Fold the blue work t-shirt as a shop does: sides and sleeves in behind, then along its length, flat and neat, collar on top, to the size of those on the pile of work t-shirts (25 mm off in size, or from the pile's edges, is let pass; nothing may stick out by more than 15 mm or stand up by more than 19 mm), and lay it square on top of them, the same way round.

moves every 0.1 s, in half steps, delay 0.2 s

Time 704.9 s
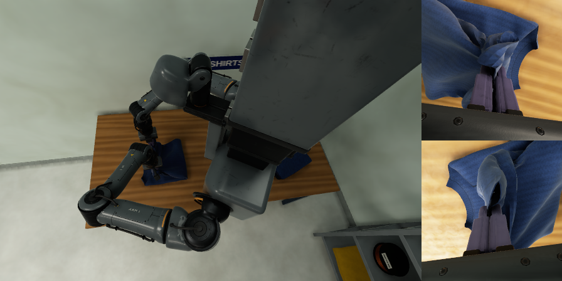C563 R439768378502599490597500525004e491665422 L448771342497599511403500475007e429665274

R506488500 L510476503
R506490500 L508480503
L503490503
R503498501
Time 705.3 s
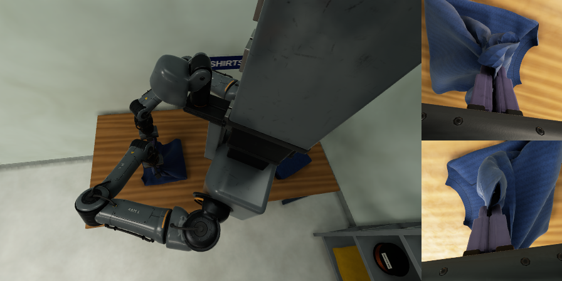C563 R440765378502599490597500525004e492664424 L450765343497599510403500475007e428663274

L499500498
hold
hold
hold
R490508497 L495506498e500498500
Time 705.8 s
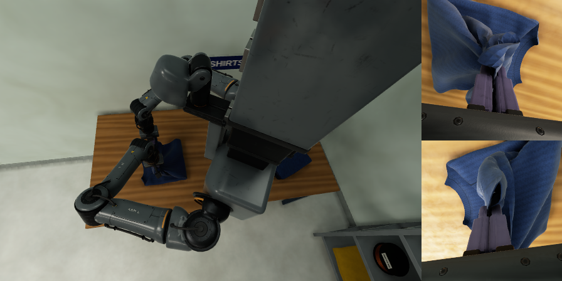C563 R441765378503599490597500525004e492664424 L450765343497599510403500475007e428663274

R481516495 L488514496e499498498
R475522493498502501500 L482518494
R474524494 L480522493
R472526494500500500500 L479526491
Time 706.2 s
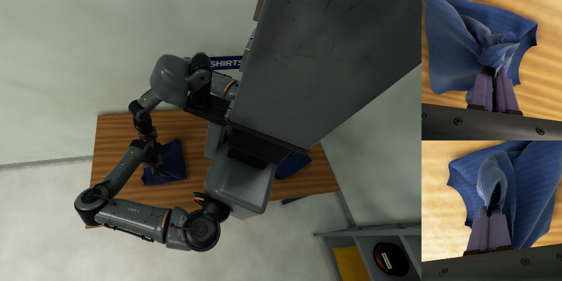C563 R437768377503599489597500525004e490666421 L447768342497599510403500475007e428663274

R468528491 L479528491
R470532491 L477530492
R474536494 L478532494
R474536495 L480534493499500498500
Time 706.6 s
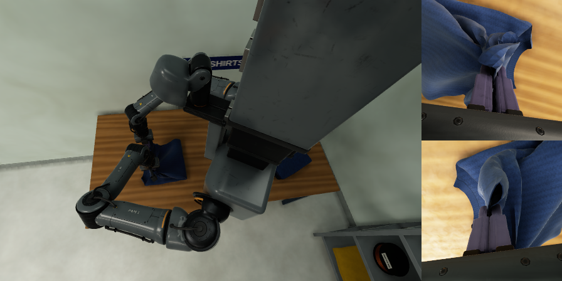C563 R431775375503599489597500525004e486670413 L443774340497599510403500475007e429666272

R476538495501500502500 L480536493
R476538495500500504500 L481538495
R480540493498500505500 L483538496
R481538495499500507500 L485538495e506516504
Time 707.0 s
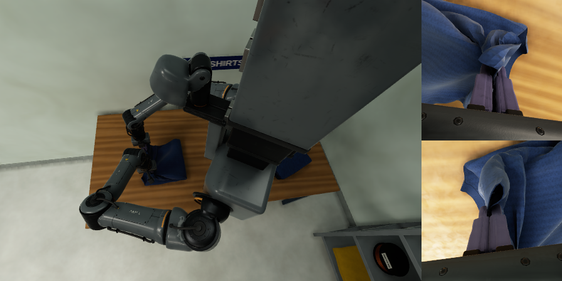C563 R426783374502599489597501525004e483675405 L438782339498600510403501475007e430671272

R481538497500500506500 L485538495e506516504
R481538497500500504500 L486536497e507518506
R485536495498500505500 L488534498
R490532497 L490532496
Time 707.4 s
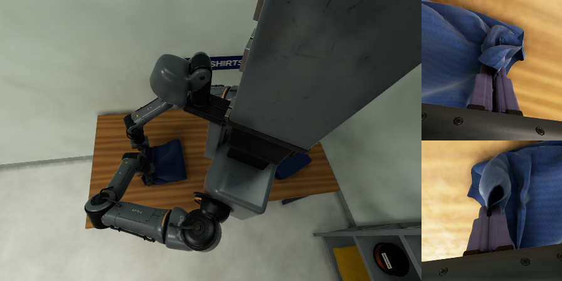C563 R421792373498599488597505525004e482681398 L435791338498599510403501475007e431675273

R491532499500500504500 L490530497
R492528497500500504500 L493526499
R495522498500500504500 L496522500
R496512502
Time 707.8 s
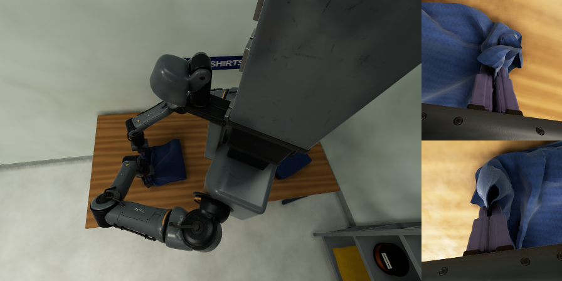C563 R420799372495599487597508525004e482686392 L433797338498600510403501475007e433679274

L498504501
L498500501
hold
hold
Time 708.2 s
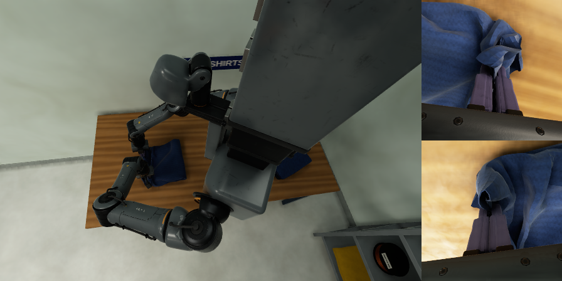C563 R419800372494599487596509525004e483687391 L433799338498599510403501475007e433680275

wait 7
R500500500500500500514
R500500500500500500507
hold
hold
hold
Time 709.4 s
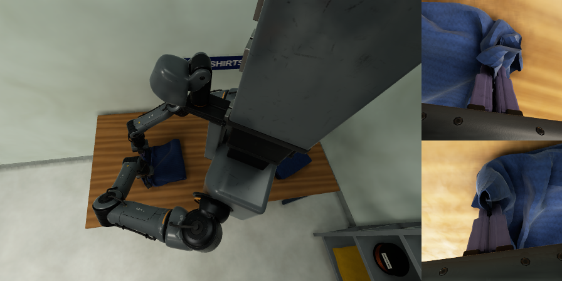C563 R419800373494599487596509525012e483687391 L433799338498599510403500475007e433680275

hold
hold
hold
R500500500500500500509
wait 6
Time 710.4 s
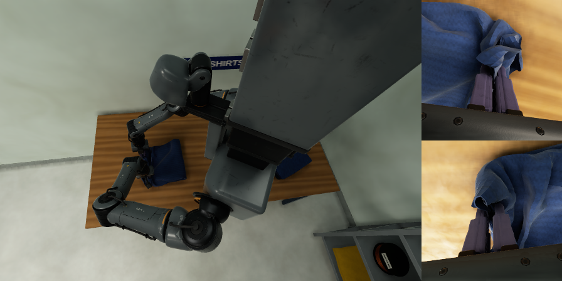C563 R419800373494599487596509525011e483687392 L433799338498599510403500475007e433680275

hold
R500500500500500500504
hold
R500492500
